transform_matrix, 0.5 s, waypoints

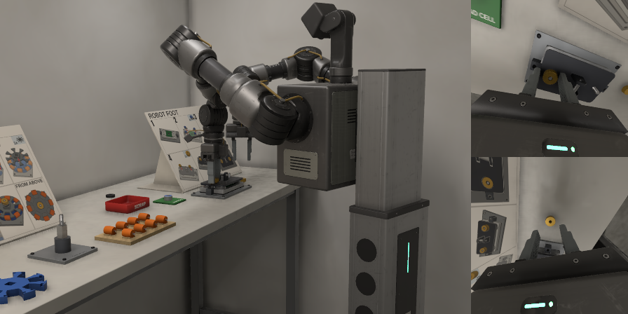R 572 -122 92, 0 0 -100, -71 -70 0, 40. L 481 94 55, 0 0 -100, 44 -90 0, 37. Base. Camera -976 1394 430, 71 -68 -15, -69 -72 -1
right matrix: 0.699 -0.715 -0.001 0.572 -0.715 -0.699 0.003 -0.122 -0.003 -0.002 -1.000 0.092; gripper: 0.040
left matrix: 0.899 0.439 0.000 0.481 0.439 -0.899 -0.002 0.094 -0.001 0.002 -1.000 0.055; gripper: 0.037
base: 0.000 0.000 0.000

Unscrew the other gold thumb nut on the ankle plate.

right matrix: 0.699 -0.715 -0.001 0.572 -0.715 -0.699 0.004 -0.122 -0.004 -0.002 -1.000 0.092
left matrix: 0.875 0.484 0.001 0.482 0.484 -0.875 -0.003 0.094 -0.001 0.003 -1.000 0.055; gripper: 0.000
